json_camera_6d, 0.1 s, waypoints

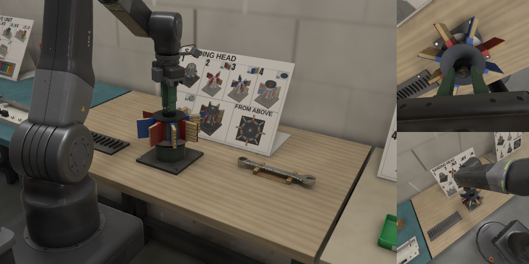R -85 -79 1180, -1 91 42, 55 36 -76, 29. Base. Camera 603, 1 -91 -42
{"arm": {"position": [-0.085, -0.079, 1.180], "rotation": [0.838, -0.222, 0.498, 0.546, 0.356, -0.759], "gripper": 0.029}, "base": [0.000, 0.000, 0.000]}

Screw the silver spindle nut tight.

{"arm": {"position": [-0.085, -0.080, 1.180], "rotation": [0.838, -0.229, 0.495, 0.546, 0.356, -0.759], "gripper": 0.000}, "base": [0.001, -0.001, 0.000]}
